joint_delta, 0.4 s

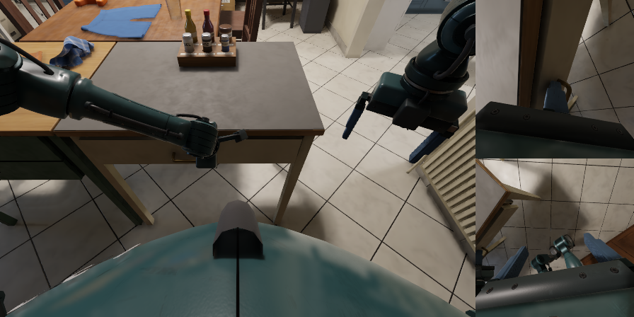R joints 80 64 -69 121 -87 103 -94, 380 -269 871, 0 0 -100, -50 -87 0, 110. L joints 93 20 -125 103 44 -60 16, 514 76 695, 57 1 -82, -82 0 -57, 0. Torso joints 256. Base. Head 0 52. Camera 104 0 1177, 62 0 -79, 0 -100 0

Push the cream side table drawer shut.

L499496503479506512486500 B500500500 E500500
